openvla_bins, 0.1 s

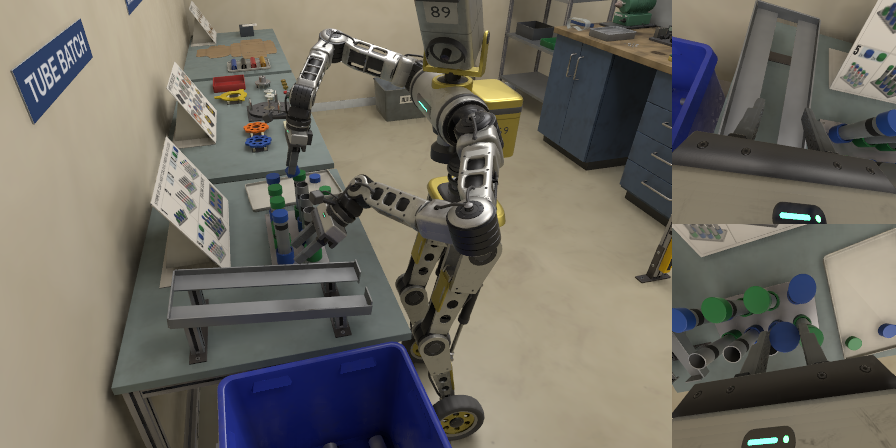R -132 -169 1391, -20 83 52, -20 -55 81, 40. L -88 62 1113, -72 64 25, -19 -54 82, 53. Base. Camera 1665, -4 -83 -55

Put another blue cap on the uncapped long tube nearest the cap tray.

131 134 124 128 129 127 0 128 128 128 128 128 128 122 128 128 128
